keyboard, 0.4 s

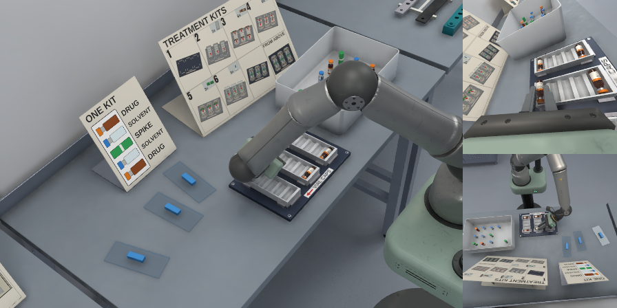R 38 1258 1208, 32 57 75, 74 35 -58, 15. Camera 1312, -4 72 69, 100 6 0

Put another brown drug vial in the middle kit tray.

> f8 z13
